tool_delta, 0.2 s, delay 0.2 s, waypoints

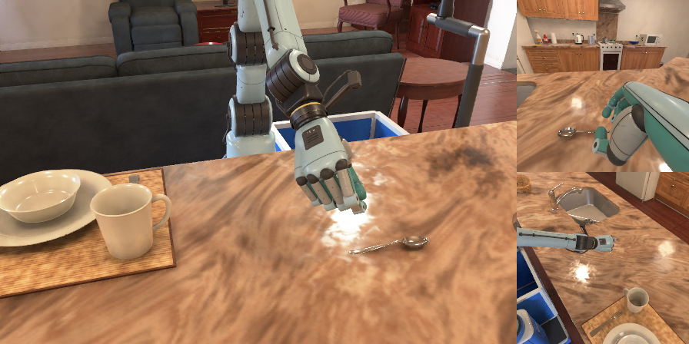R 166 410 597, 52 83 -21, -21 -11 -97, 10, tips 20 36 128, 21 76 130, 7 51 88, -12 48 79, -26 47 71. Camera 484, -1 50 87, 100 2 0

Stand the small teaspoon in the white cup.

R489505532522494482499t500501499i499500500m500500499r500500499l500500500
